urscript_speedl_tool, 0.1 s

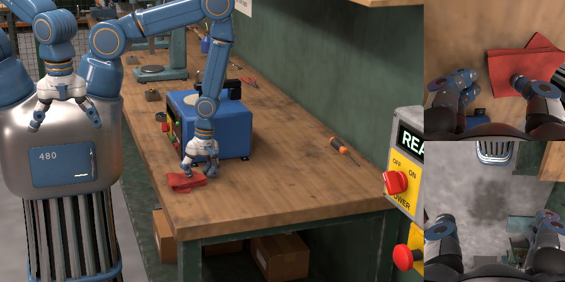R -337 474 1217, 0 100 0, 96 0 27, 115, tips 0 -72 116, 15 70 117, -15 70 117. L -41 800 1617, -12 99 -7, -85 -14 -51, 45, tips 0 35 116, 15 -33 117, -15 -34 117. Camera 1682, 0 40 92, 100 0 0

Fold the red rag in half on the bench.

speedl(in_tool([0.000, 0.000, 0.000, 0.00, 0.00, 0.00]), a=5) # right
rq_move(0) # right
set_thumb([0.000, 0.000, 0.000]) # right
set_index([0.000, 0.000, 0.000]) # right
set_middle([0.000, 0.000, 0.000]) # right
speedl(in_tool([0.000, 0.000, 0.000, 0.00, 0.00, 0.00]), a=5) # left
rq_move(157) # left
set_thumb([0.000, -0.027, -0.002]) # left
set_index([0.008, 0.020, -0.001]) # left
set_middle([0.000, 0.019, -0.001]) # left
